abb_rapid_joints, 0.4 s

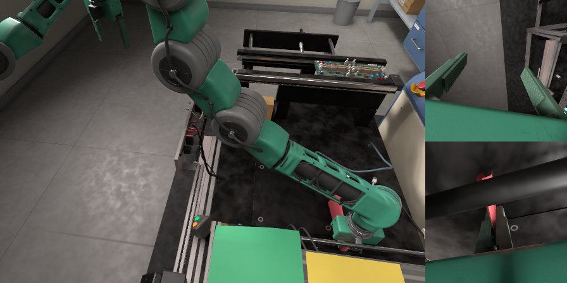R joints 82 4 27 40 156 84 -128, 67 -698 613, 0 0 -100, -37 93 0, 4. L joints -6 -67 57 126 117 152 123, 220 210 955, 2 -1 -100, -1 -100 1, 104. Torso joints 315. Base. Camera -380 -517 1411, 58 33 -74, 49 -87 0
T_ROB_R: MoveAbsJ [81.7,3.7,26.7,40.2,155.8,83.8,-127.7], vmax, fine, tool0;
T_ROB_R: g_MoveTo 3.5;
T_ROB_L: MoveAbsJ [-6.4,-66.8,56.5,125.9,116.9,151.6,122.7], vmax, fine, tool0;
T_ROB_L: g_MoveTo 104.0;
Set_torso [314.8];
Set_base [0.0,0.0,0.0];

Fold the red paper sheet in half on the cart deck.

T_ROB_R: MoveAbsJ [81.7,3.0,27.5,40.9,155.4,84.8,-128.1], vmax, fine, tool0;
T_ROB_R: g_MoveTo 41.9;
Set_base [-0.1,0.0,0.0];
